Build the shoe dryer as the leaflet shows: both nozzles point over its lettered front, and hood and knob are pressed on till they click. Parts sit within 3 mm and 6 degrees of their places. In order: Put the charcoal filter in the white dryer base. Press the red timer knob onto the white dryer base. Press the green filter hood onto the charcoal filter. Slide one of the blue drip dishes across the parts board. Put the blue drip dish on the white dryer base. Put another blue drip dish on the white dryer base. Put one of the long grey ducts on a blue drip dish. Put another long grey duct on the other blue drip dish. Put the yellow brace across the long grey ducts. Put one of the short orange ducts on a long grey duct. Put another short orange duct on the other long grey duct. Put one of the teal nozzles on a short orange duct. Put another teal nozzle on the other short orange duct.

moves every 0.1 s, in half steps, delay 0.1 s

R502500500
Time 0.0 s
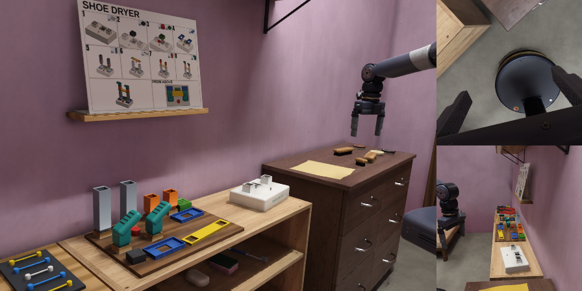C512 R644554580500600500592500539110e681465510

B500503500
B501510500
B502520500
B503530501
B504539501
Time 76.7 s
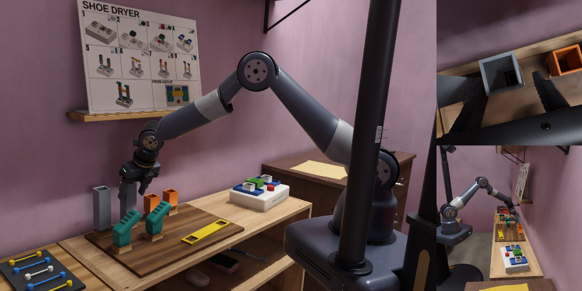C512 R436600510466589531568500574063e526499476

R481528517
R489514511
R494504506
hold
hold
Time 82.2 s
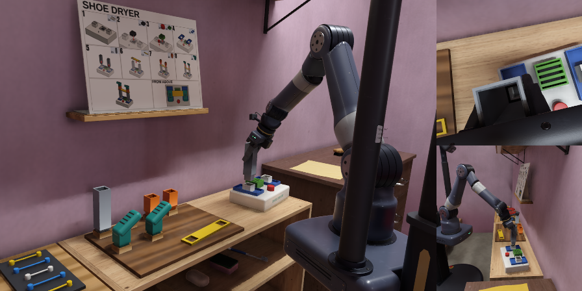C512 R533584582462588527558500582037e579477506

R500508500
hold
hold
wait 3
R500498496
hold
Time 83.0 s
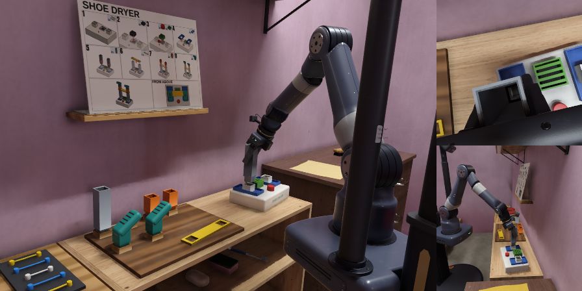C512 R533585583462588527558500582037e579478507

hold
hold
R500504500502498500500
R500508500
R500512500
R502512500
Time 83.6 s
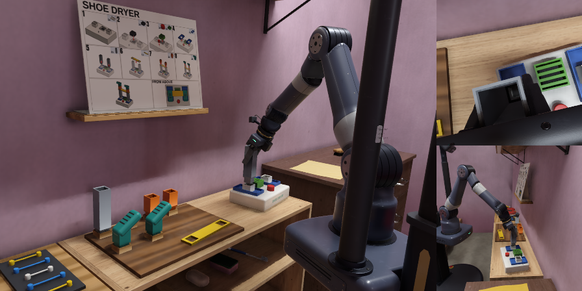C512 R533586583462588527557499582037e579478508

R502514500
R502516500
R500518500
R500518500
R500516500
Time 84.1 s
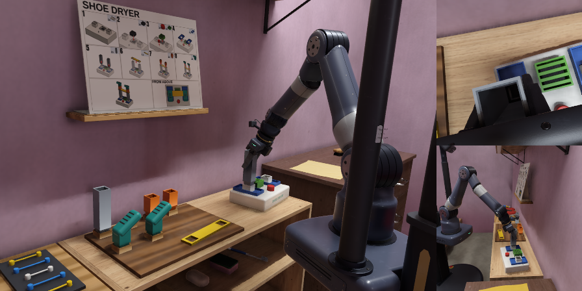C512 R533591583462588527557500582037e578480510

R500512500
R500506500
hold
hold
R500502500500500500526
hold
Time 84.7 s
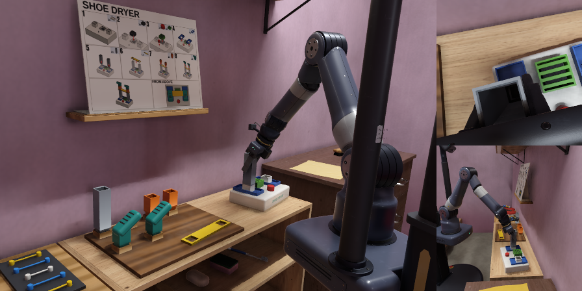C512 R533593583462588527557500582037e577481512

hold
hold
hold
hold
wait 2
R502490498
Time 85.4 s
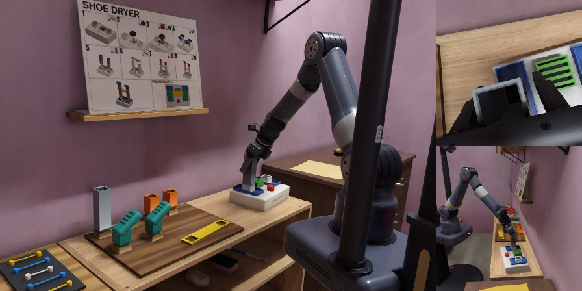C512 R532594583462588527557500582063e577481512

R502474498
R502456498
R500442498
R500434498
R502432498
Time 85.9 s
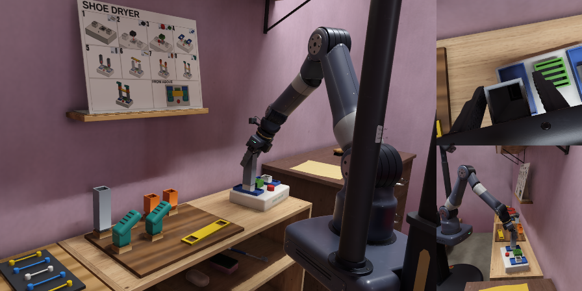C512 R532586582462588527557500582063e579478507

R500428496
R495424492
R485428479
R471438462
R454458447
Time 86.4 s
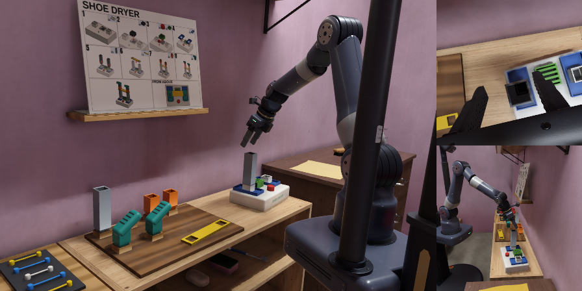C512 R531566580462588527557499582063e582472497

R439476432500502500500
R429492425
R427504423500502500500
R427516425500504500500
R427520429500504502500
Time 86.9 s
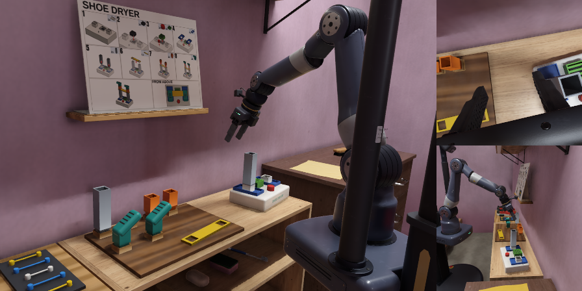C512 R514561563463589528558499581063e579468486

R427524433
R425526431498502500500
R423528431498504500500
R423526433500504502500
R428528437500504502500
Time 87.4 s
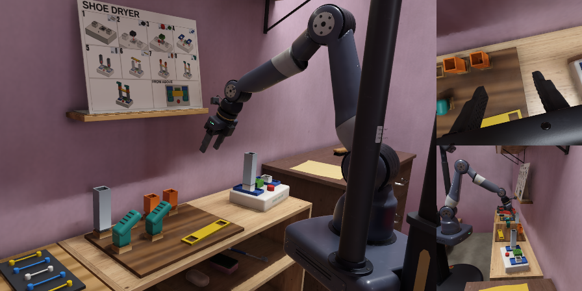C512 R493568544464589529561499579063e570470482

R424530435500504502500
R422532435500504500500
R421532433498504500500
R421532431498504502500
R423530433500504502500
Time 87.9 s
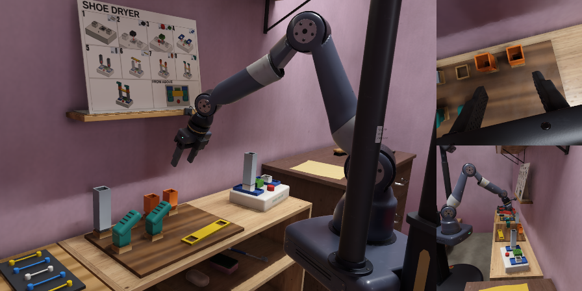C512 R472577526465589530564499576063e555475480

R425530433
R426528437500502500500
R424528437
R422528437500502502500
R424526437498504502500
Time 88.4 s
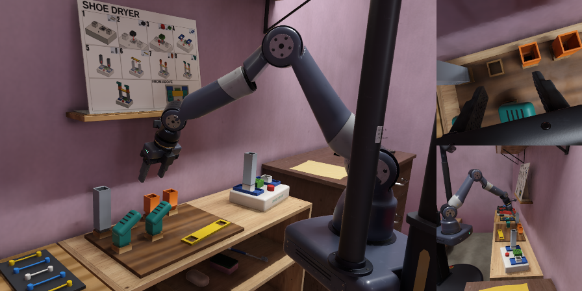C512 R450585509466588532567499575063e538486474

R426524435
R434518436
R446512443
R461508458
R476506474
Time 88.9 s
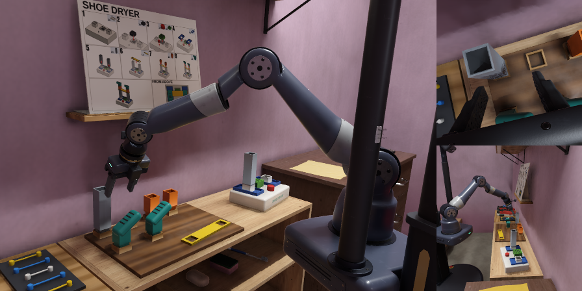C512 R431591492466589532568500573063e525499467

R489504487
R497500492
hold
R502498500
hold
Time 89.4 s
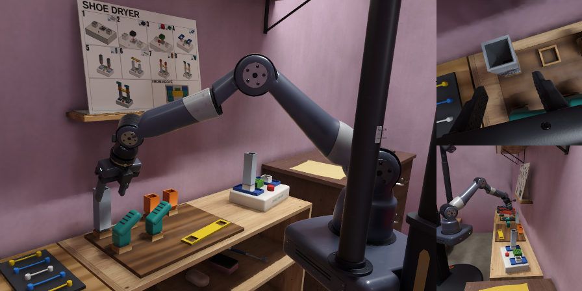C512 R427592488466588532568500573063e523502465

hold
hold
R502498502
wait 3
R494508506
R485520513
R476534524
R470540530
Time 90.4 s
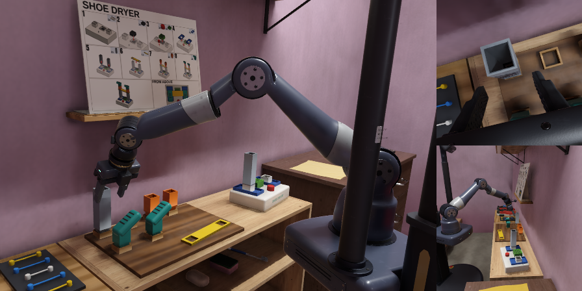C512 R425595489466588532568500573063e521504465

R470542530
R474538526
R479528519
R487514513
R495506508
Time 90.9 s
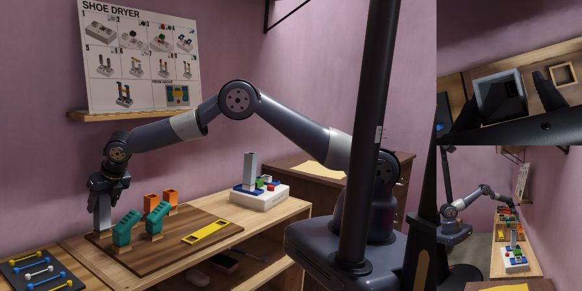C512 R418605496466589532568500573063e514518469

hold
hold
hold
hold
R502498498502500500460
R502498498500500500460
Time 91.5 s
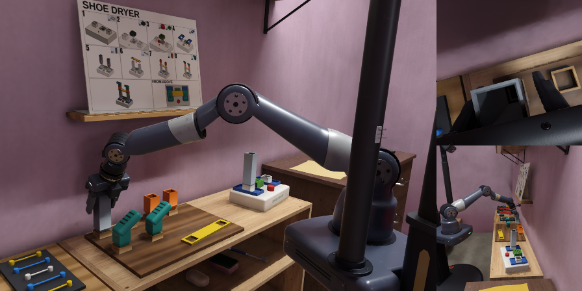C512 R417606498466588532568500573063e514519470

R502498500500500500460
R502498502500500500460
R502498500500500500460
R504498500500500500490
R504498500500500500490
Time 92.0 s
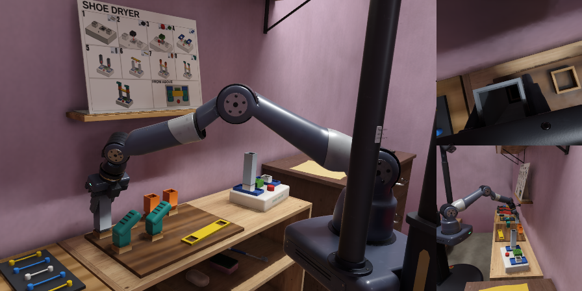C512 R417606498466588532568500573037e514519470

R502498500500500500490
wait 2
R502496500
R502486500
R502474498
R504462500
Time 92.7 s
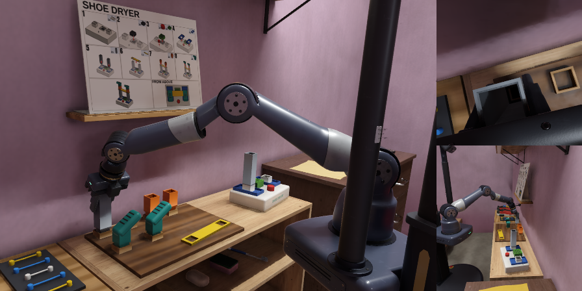C512 R417605497466588532568500573037e514519470

R506456502
R508466503
R508478505
hold
hold
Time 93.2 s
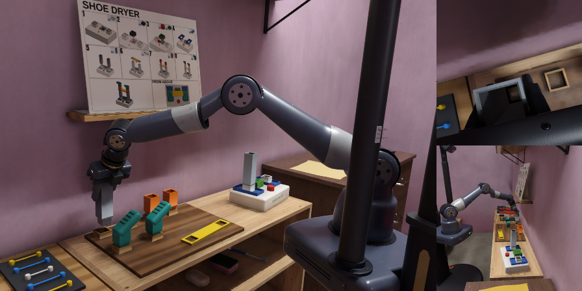C512 R418597498466588532568500573037e516514470

hold
R513486509
R526476522
R545464539500500502500
R557460550
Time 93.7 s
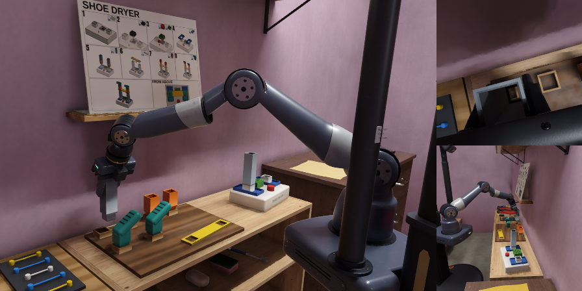C512 R421594501466588532568500574037e518510471

R570454562
R573458567502500498500
R577460571
R579466569
R581472571
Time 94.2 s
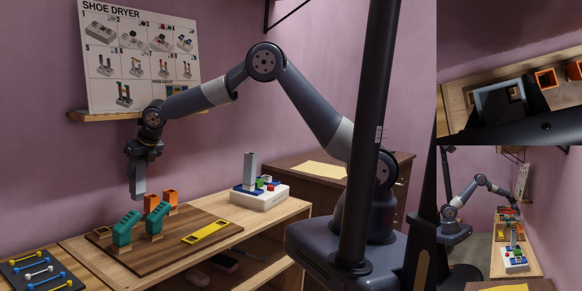C512 R440583519465588533568499574037e531494478

R583478573500498500500
R581484573
R581488575500498500500
R581490575
R583492577500498500500
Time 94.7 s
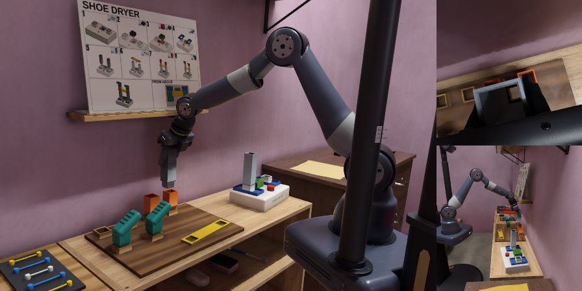C512 R462579539465588532566499575037e545483486

R581496577500496500500
R579500575
R579500575500498500500
R581498575500498500500
R583498575500498500500
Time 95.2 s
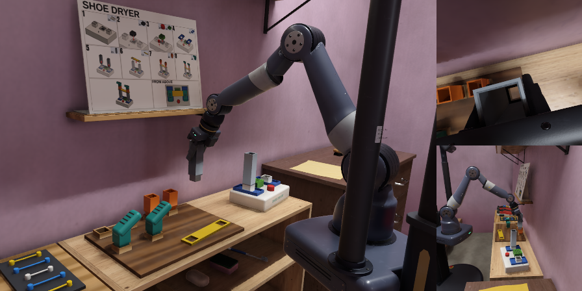C512 R483579559464588531564500577037e557480494

R583498573500496500500
R585498575
R585498573500498500500
R581498573500498500500
R581498575502496500500
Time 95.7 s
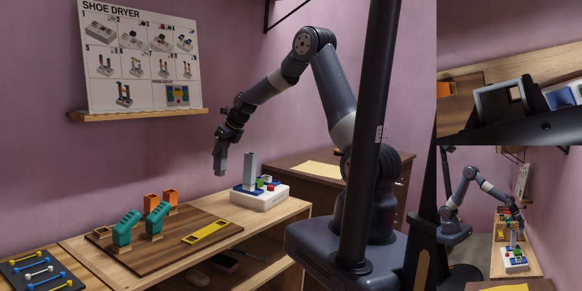C512 R506579579463588529562500578037e567479503

R581500571
R583500569500498500500
R585504567500498500500
R584506565500498500500
R588506560500496498500
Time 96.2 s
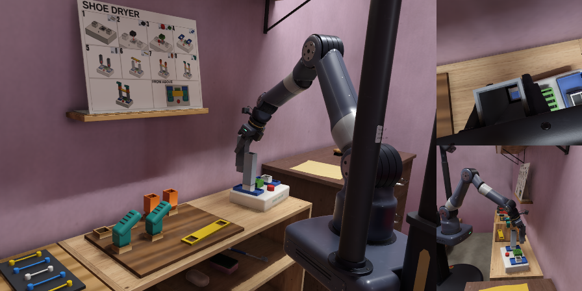C512 R528579599462588528560500580037e576483513

R588506554
R585508546502498500500
R577508537502498500500
R558510526
R539510517500498498500
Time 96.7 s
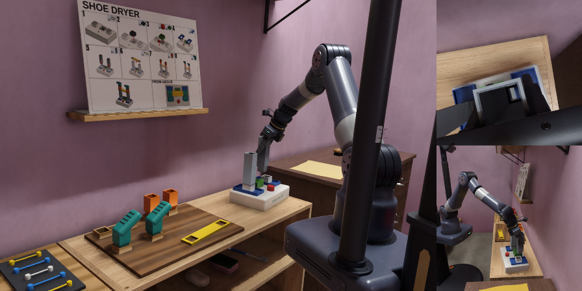C512 R550582612461588527557500582037e585488522

R520514507
R506512502
hold
hold
hold
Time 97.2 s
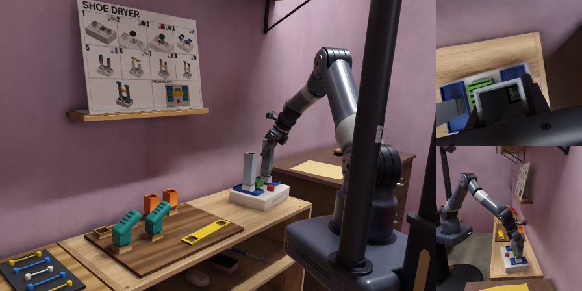C512 R554585613462588527557500582037e587491525

hold
hold
R500498496
hold
R500498496
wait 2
R504504500
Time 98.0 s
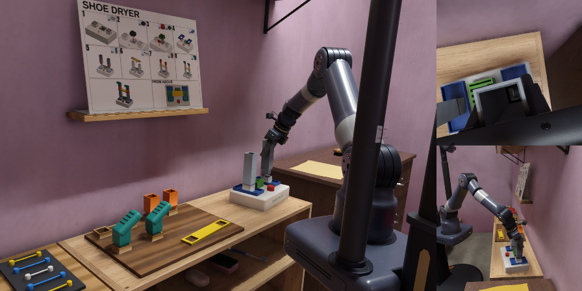C512 R553585613462588527557500582037e587490525

R504510502
R504512502
R502512500
R502514498
R502516498
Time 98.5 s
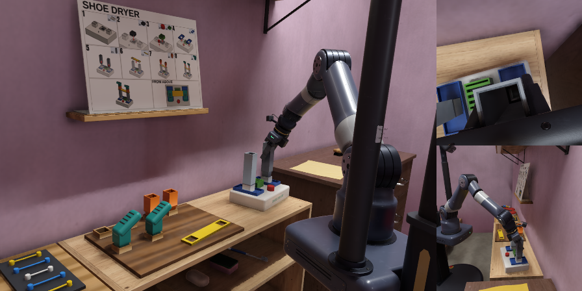C512 R554588613462588527557500582037e587492526

R502518500
R502518498
R502514498
R502512498
hold
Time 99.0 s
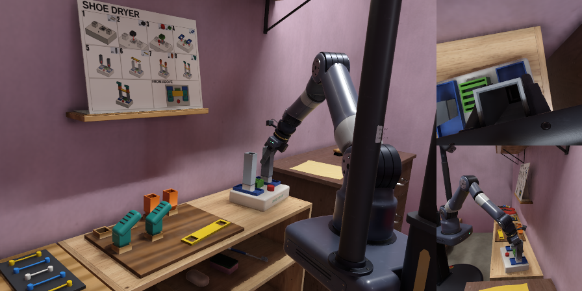C512 R554593613462588527557500582037e587494528

hold
R502504498500500500531
hold
hold
hold
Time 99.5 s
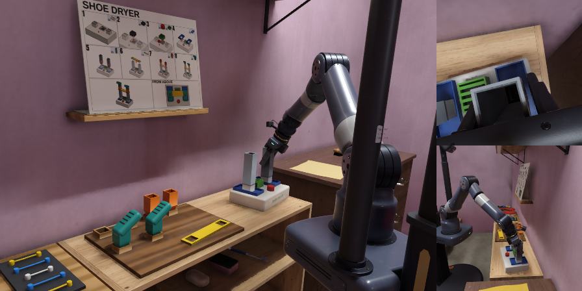C512 R554594613462588527557500582053e587494528

hold
hold
hold
hold
R502488498
R502472500
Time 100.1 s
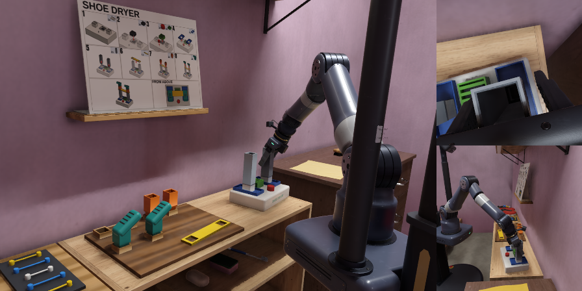C512 R554594613462588527557500582068e587494528

R502454500
R502440498
R502430498
R500430498
R498428494500504500500
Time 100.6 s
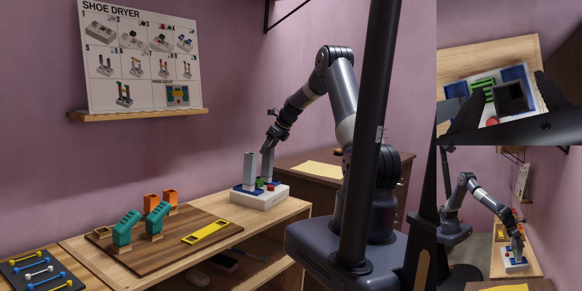C512 R554579613462588527557500582068e588489524

R495424488498512498500
R488430475498518496500
R481448453496522494500
R473470430494526494500
R464494412494530494500
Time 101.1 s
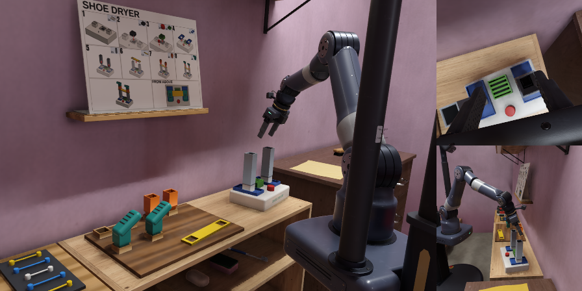C512 R551563606469590530568499573068e587480513

R457512403491534493500
R455524403491534493500
R456530407490536495500
R456532411490536495500
R458536415490536495500
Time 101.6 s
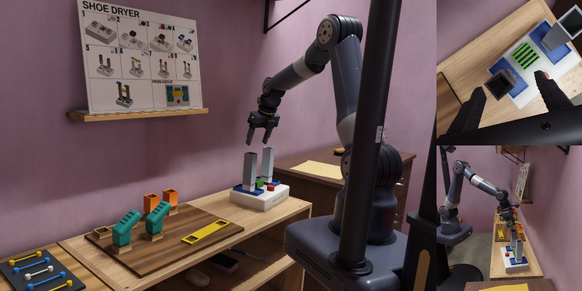C512 R539568581484594530588500547068e581472497

R458542417490538497500
R459546419488538499500
R459544423488536499500
R461544424488536499500
R461544422488536499500
